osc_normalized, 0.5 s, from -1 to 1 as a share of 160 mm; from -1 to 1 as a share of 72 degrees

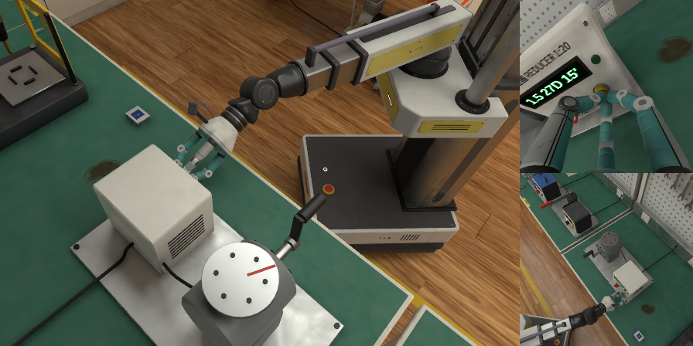R 700 414 63, 68 64 -36, 11 -57 -81, 1, tips 0 -8 145, 8 5 145, -7 4 145. Camera 596 919 785, -7 -57 -82, -100 5 5

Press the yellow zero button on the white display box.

[0.040, 0.040, -0.002, 0.000, 0.000, 0.000, 0.93, 0.000, -0.007, -0.001, -0.004, -0.004, -0.001, 0.002, 0.002, -0.001]
